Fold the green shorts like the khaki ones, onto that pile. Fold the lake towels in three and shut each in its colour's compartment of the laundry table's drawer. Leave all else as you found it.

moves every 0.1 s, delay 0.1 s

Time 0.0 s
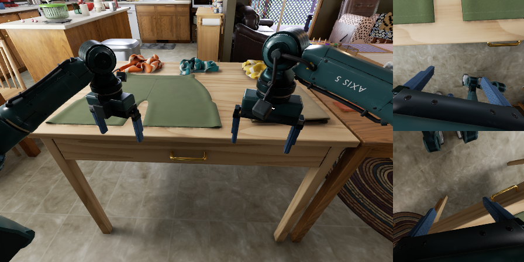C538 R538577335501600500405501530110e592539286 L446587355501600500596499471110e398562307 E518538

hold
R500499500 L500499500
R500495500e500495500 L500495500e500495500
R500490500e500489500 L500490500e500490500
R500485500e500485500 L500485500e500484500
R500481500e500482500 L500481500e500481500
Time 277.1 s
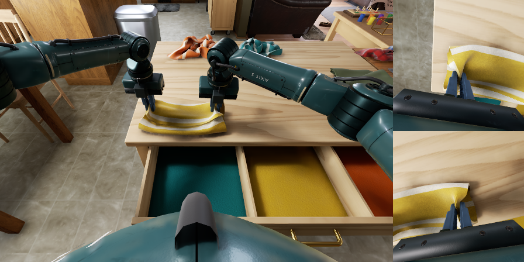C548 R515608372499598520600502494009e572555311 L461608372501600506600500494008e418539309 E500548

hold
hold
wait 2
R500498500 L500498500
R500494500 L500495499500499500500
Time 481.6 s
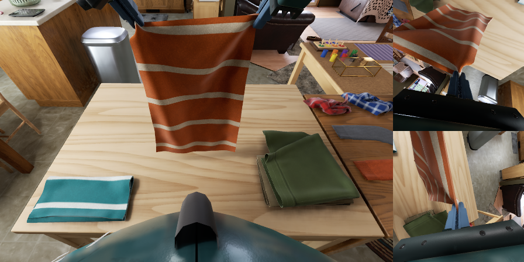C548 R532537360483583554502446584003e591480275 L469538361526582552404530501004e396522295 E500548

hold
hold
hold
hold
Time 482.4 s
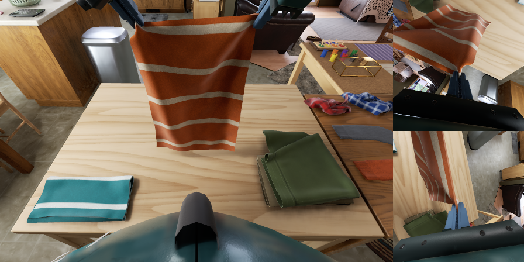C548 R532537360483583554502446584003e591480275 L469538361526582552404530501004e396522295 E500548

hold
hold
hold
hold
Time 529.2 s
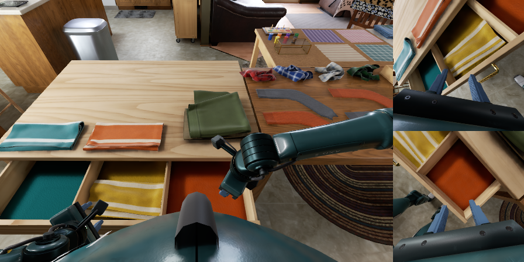C548 R522627314487598517556493583050e600550301 L427639298484579559555557439050e371567242 E500548

R487496530501514501500 L500485539494487493500e507506522
R487497529501514501500 L500489538494486493500
R487498529501514502500 L500492537494486492500
R488499529501515502500 L501496536493487492500
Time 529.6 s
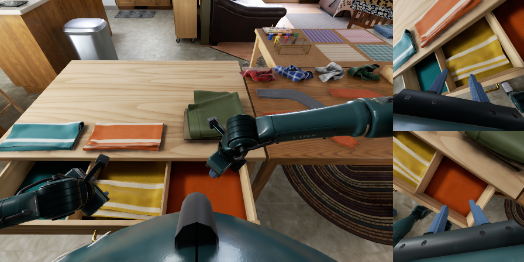C548 R516626327489597520573494568050e593550305 L427633315482586548573544448050e374569252 E500548

R488499528501515502500 L501498535493487492500
R488499527501514501500 L501499533494487492500
R487499526501514501500 L501499533494487493500
R487500526501514502500 L502499534494487493500
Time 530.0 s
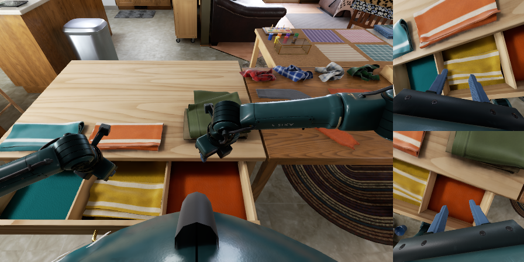C548 R511625339491597523586496551050e586552308 L427632330485592536586530460050e379574261 E500548

R486501526501514502500 L503499535494487492500
R486501526501515502500 L502501535494487492500
R486500527501515502500 L502501535494487493500
R487501527501514501500 L503501535495487493500
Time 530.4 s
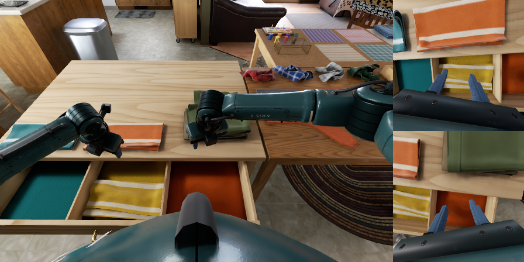C548 R504626351495597526596498528050e573555311 L428632347491597522596515478050e391579276 E500548

R487502526501514501500 L504500536495487493500
R487502524501513502500 L503500533495488493500
R489501520501511502500 L502500528496490494500
R492501515501508501500 L501500521497493496500
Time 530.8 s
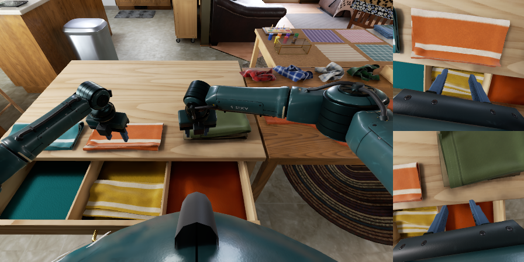C548 R499626361498596527600500510050e565556312 L430632360497599514600504493050e399579285 E500548

R494501510501506500500 L501500515498495498500
R497500505 L501500508499497499500
R499500502500501500500
hold
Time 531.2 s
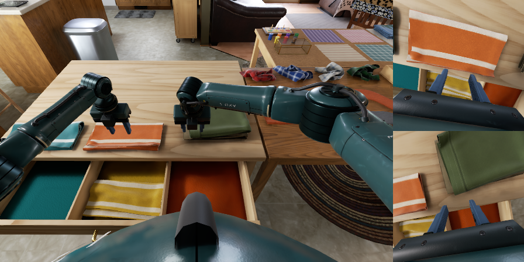C548 R496627366500596527600500501050e558557312 L430632367500600510600500502050e405578290 E500548

hold
hold
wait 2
L499501499
hold
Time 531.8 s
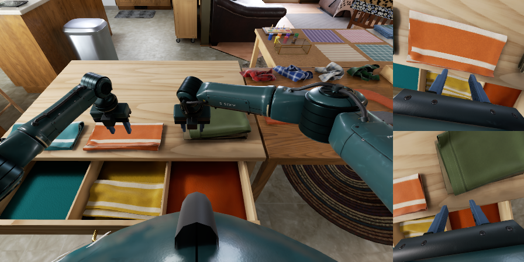C548 R496627366499596527600500500050e558557312 L430632367500599510600500502050e405578290 E500548

hold
hold
B501502500
B502506500
B504512500
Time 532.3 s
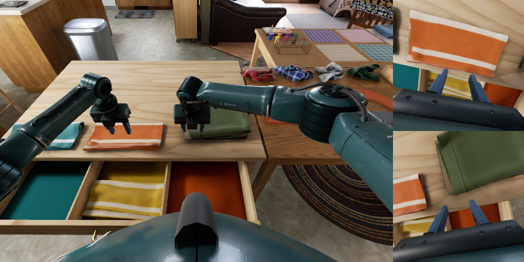C548 R496627366499596527600500500050e558557312 L430632366500599510600500502050e405578290 E500548

R499500500 B506519500
B507525500
B508529500
B509532499
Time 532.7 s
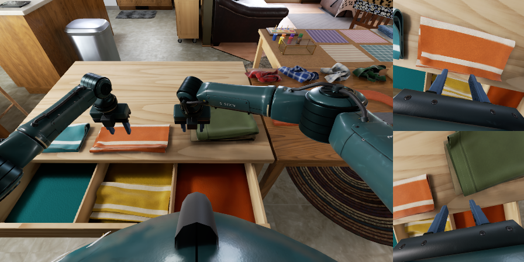C548 R496627366499596527600500501050e560557311 L430632366500599510600500502050e406578290 E500548

B510534499
B511535500
B511534500
B510532500
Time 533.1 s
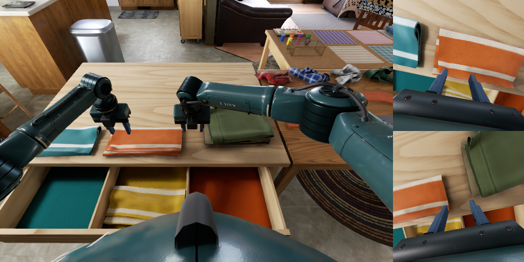C548 R496627366500596527600500500050e560557311 L430632366500599510600500502050e407578290 E500548

B508529500
B507524500
B505518499
B504512499
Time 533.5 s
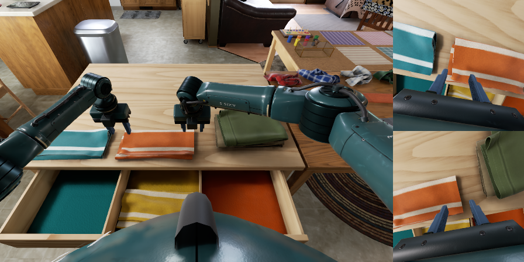C548 R496627366500596527600500500050e560557311 L430632366500599510600499502050e406578290 E500548

B502506500
hold
hold
hold
